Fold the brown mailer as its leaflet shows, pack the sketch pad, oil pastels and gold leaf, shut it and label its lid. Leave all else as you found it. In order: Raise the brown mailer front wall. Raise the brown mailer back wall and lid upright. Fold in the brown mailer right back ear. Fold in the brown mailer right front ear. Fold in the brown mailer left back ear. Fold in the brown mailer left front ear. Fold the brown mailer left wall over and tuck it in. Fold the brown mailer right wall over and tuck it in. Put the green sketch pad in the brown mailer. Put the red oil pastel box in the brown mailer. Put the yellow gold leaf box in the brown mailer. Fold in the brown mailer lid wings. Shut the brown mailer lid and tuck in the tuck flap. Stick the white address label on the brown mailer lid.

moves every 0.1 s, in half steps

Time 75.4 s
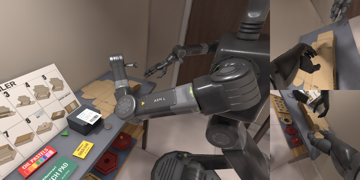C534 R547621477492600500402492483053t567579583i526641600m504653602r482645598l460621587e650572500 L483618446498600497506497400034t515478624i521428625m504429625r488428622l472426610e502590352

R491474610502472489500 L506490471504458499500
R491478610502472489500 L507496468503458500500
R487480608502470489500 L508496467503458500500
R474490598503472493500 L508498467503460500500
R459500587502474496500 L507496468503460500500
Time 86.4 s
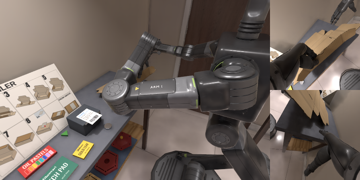C534 R521634522502600502424502435096t516473617i526641600m504653602r482645598l460621587e600583498 L509594430514599493572486432000t516460624i521446626m504448625r488453622l472451609e492571346

R471532467493488507500 L499490496510496490500
R470528465495488506500 L499490496510498490500
R469520463496488505500 L499490496510498490500
R472514468498490504500 L499492496509498491500
R480508475500492503500 L501494494508498494500
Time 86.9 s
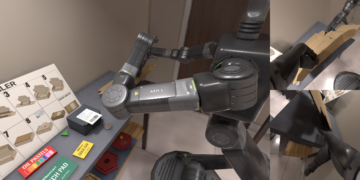C534 R513641514497600496431495428096t516473617i526641600m504653602r482645598l460621587e592585493 L509592430522597503572485433000t516460624i521446626m504448625r488453622l472451609e492573342

R491504487 L502496496
hold
hold
hold
hold
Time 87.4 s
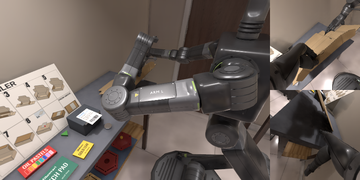C534 R512642513496600497432495427096t516473617i526641600m504653602r482645598l460621587e590586492 L509592430523597505573486433000t516460624i521446626m504448625r488453622l472451609e492574342

R497496490
R493496480 Lt497484494i499516494r500501499
R490498470
R486498463
R483498460
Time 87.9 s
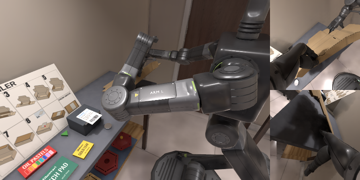C534 R509642507496600497432495427096t516473617i526641600m504653602r482645598l460621587e591587492 L509592430523597505573486433000t515462625i524449626m504448625r488451622l472451609e492574342

R484498457 Li496512495
R485498459
R485498459
R485498466
R491498474 Lt500483493i500514494m501501500
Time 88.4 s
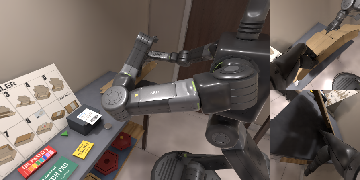C534 R506642499497600497432495427096t516473616i526641600m504653602r482645598l460621587e592590490 L509592429523597505573486433000t514461624i520447626m504448625r488451622l472451609e492574342

R495496486
hold
hold
hold
L505506496500500503500
R499498498 L506514495
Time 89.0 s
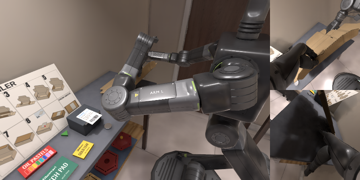C534 R505642498496600497432495427096t516473616i526641600m504653602r482645598l460621587e591591490 L509592429522597504573486433000t515461624i522447626m504448625r488452621l472451609e492574342

R497498500 L511528492499502506500
L513536491499502508500
R497496500 L516540491498502511500
R497496500 L514540492499502513500
R494496499 L514538492502502513500
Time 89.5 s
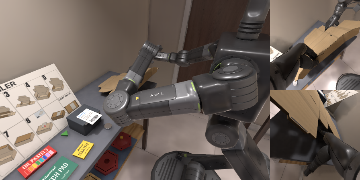C534 R504642498496600497432495427096t516473616i526641600m504653602r482645598l460621587e590590490 L511601428515599503573491432000t515461624i522448626m504448625r488452621l472451609e494578341

L511540492503500515500
R497498500 L511540492503500515500
L511542492503500515500e505518489
R497496500 L511542492503502515500
L511542492505500514500i498515494r500501500
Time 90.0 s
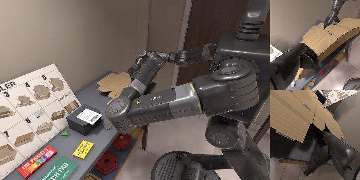C534 R504642499496600497432495427096t516473616i526641600m504653602r482645598l460621587e589590489 L513611427503600506573502432000t515461624i522448626m504448625r488452621l472451609e495583338

R496496498 L511542492506500515500
R496498498 L510544493506498515500
L508542494506500515500t499483494i495514494m500503498r500502499
R497498500 L508542494507500513500
R498498501 L508542494507498513500
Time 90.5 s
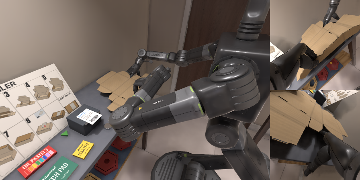C534 R503643499496600497432495427096t516473616i526641600m504653602r482645598l460621587e588590489 L515622426491599511573514433000t515462625i521448626m504450624r487453621l472451609e498589336

L506540495507498513500e511520492
R500496500 L505534496505498511500
L504524495504500509500
L504514495
hold
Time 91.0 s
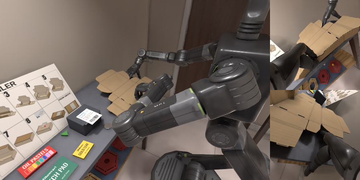C534 R502642499496600497432495427096t516473616i526641600m504653602r482645598l460621587e587589489 L516628426484598515573522435000t515462625i520448626m504450624r487453621l472451609e501594334

hold
Lt500482493m500501500
hold
Lt500491497i500507498
Lt501500500i500501500m500500499r500501500
Lt500501500i500499500m500499500r500499500l500499500
Lt500501500i500496501m500498500r500498500l500498500
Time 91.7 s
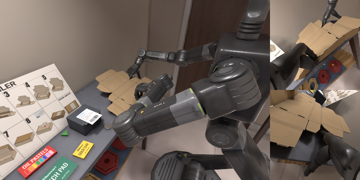C534 R502642499496600497432495427096t516473616i526641600m504653602r482645598l460621587e587589489 L516629426484598515573522435001t515464625i520448626m504449624r487453621l472451609e501594334

Lt500501500i500497500m500497500r500497500l500497500
Lt500501500i500493501m500497500r500496500l500496500
Lt500507499i500490498m500491500r500487500l500487500
Lt500512499i500480498m500487501r500481501l500483500
L502498499501498502500t500515499i500481498m500486500r500480501l500480500
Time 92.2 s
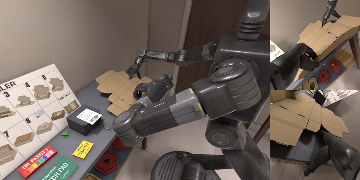C534 R502642499496600497432495427096t516473616i526641600m504653602r482645598l460621587e587589489 L516629426484598514573521435018t515472625i520438625m504439624r487439621l472437609e501594334

Lt500516500i501482500m500485501r500482500l500486501
Lt500517500i501485501m500484501r500482500l500482500
Lt500517500i501484500m500482501r500483500l501485500
Lt500517500i500484500m500480500r500483500l501486497
Lt500516500i500483500m500480500r500483500l500488496
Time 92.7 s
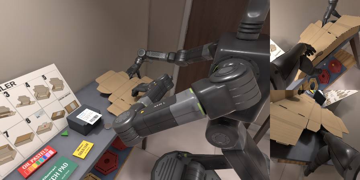C534 R502642499496600497432495427096t516473616i526641600m504653602r482645598l460621587e587589489 L516629426483598515573522435073t515498625i521409625m504412626r487409622l473410609e501594334

Lt500514499i500485499m500482500r500484499l500488495
Lm500489499l499490495
hold
hold
hold
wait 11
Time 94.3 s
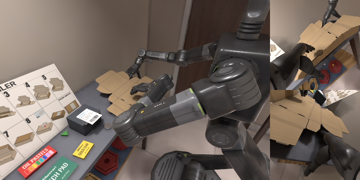C534 R502642499496600497432495427096t516472616i526641600m504653602r482645598l460621587e587589489 L516629426483597515573522435096t515512623i521396625m504394625r487393621l472397603e501594334

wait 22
L501498502
L505498506502496499500
L509496516503492500500
L515496524504488499500
L518500529506488501500
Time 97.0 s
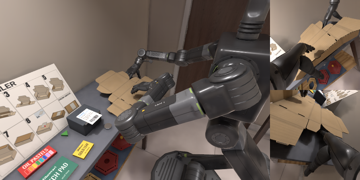C534 R502642499496600497432495427096t516472616i526641600m504653602r482645598l460621587e587589489 L517628429483597516576523440096t515512623i521396625m504394625r487393621l472397603e502595338

L521506529503490500500
L520510528503492500500
L520512528503494500500e517508540
L520512528503494500500
L520512528501494502500
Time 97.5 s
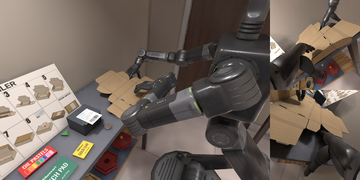C534 R502642499496600497432495427096t516472616i526641600m504653602r482645598l460621587e587589489 L522631437482597517580525445096t515512623i521396625m504394625r487393621l472397603e507599348

L519510523501494502500
L515510517503494500500
L508508511
L502506503
L500508500
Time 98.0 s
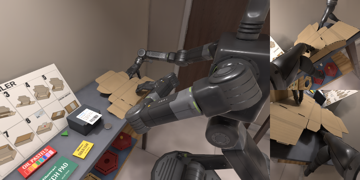C534 R502642499496600497432495427096t516472616i526641600m504653602r482645598l460621587e587589489 L524634440481597517581525448096t515512623i521396625m504394625r487393621l472397603e510601353

L500512497
L502516496
L502516496
L500516497
L500518497
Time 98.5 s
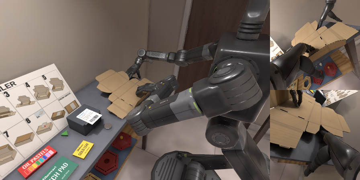C534 R502642499497600497432495427096t516472616i526641600m504653602r482645598l460621587e587589489 L524637440480597517581526448096t515512623i521396625m504392624r487393621l472397603e511602352

L500520497
L500522497m500502501
L499520498m500504502
L499518498
L500516497m501506502
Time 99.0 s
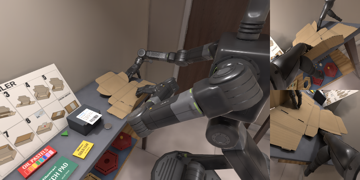C534 R503643499497600497432495427096t516472616i526641600m504652603r482645598l460621587e587589489 L524640441479596518581528448096t515512623i521395625m503391624r487393621l472397603e512604351

Lm501506502e498496501
Li500498499
L500508497m501507502
Lm501508502
Li500497499m501508503
Lm501509503
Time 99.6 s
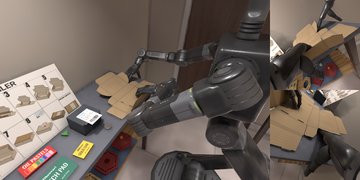C534 R502643499497600497432496427096t516472616i526641600m504652603r482645598l460621587e587589489 L524640441479596518581528449096t515512623i521395625m504391625r487393621l472397603e512603351

hold
Li500499500m501509502
R499492496 Li500501500m501510502
R501488492500500500500
R501484487502500499500 Lm502511502
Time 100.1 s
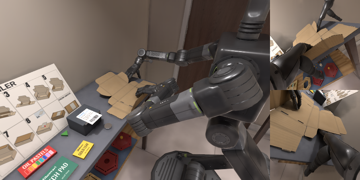C534 R503642499497600497432496427096t516472616i526641600m503652604r482645598l460621587e587589489 L524640441478596518581528449096t515512623i521394624m504392625r487393621l472397603e512603351

R503484483503500498500
R504482482503498498500e513496511
R507482483502496499500i501502497 Lm502511502
R507480483m501501499
R507482483500494500500i503503496
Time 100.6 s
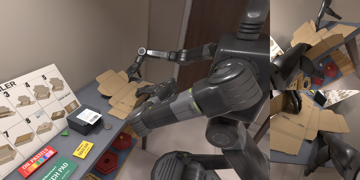C534 R504639496499600499432498427096t516472616i524639603m503652603r482645598l460621587e590589491 L524640440478596518581528449096t515512623i521394624m503394625r487393621l472397603e512603351

R507482483i504504495m501501500
R507484483498492501500i504505494m501500500
R507486483497492502500i503504495m501501499
R507486483496490505500
R507486483495490506500
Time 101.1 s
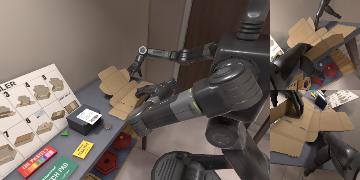C534 R505636494498600497435496424096t516472616i521636605m504654602r482645598l460621587e592589491 L524640440478596518581528449096t515512623i521394624m503395625r487393621l472397603e512603351

R508488484495490506500m501499500 Lm503508502
R508490484494492505500m501500500
R508490484494492505500 Lm504508502
R508492484495490504500 Lm504507502
R507492483496490505500
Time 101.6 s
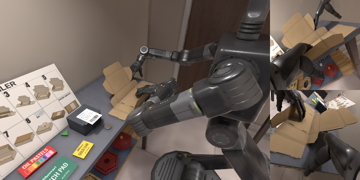C534 R507634492495600492439491421096t516472616i521636606m505654602r482645598l460621587e594590492 L524640440478596518581528449096t515512623i521394624m503395625r487393621l472397603e512603351

R509492481496490505500
R509492481495492504500
R511492482495492504500
R511496485495492504500 Lm504506501
R514496485497492502500
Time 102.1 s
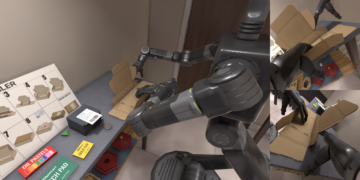C534 R509633489492599488443486419096t516472616i522636605m505654602r482645598l460621587e596591492 L524640440478596518581528449096t515512623i521394624m504395625r487393621l472397603e512603351

R515496484498492501500
R514496485498492501500 Lm503506502
R512498489
R509498491
R505498494 Lm503506502
